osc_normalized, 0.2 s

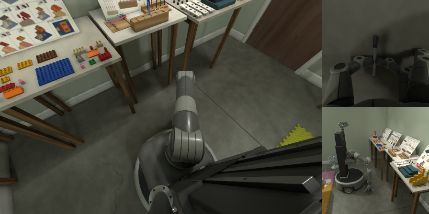R 412 -271 9, -1 1 -100, -94 35 1, 2, tips 0 -15 157, 30 112 167, 0 9 159, -30 112 168. Base. Head -25 60. Camera 1 128 1210, 45 -21 -87, -42 -91 0

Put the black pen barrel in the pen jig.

[-0.004, 0.002, 0.057, 0.000, 0.000, 0.000, 1.00, 0.000, 0.000, 0.000, 0.000, 0.000, 0.000, 0.000, 0.000, 0.000, 0.000, 0.000, 0.000, 0.000, 0.000, 0.000, 0.000, 0.000]
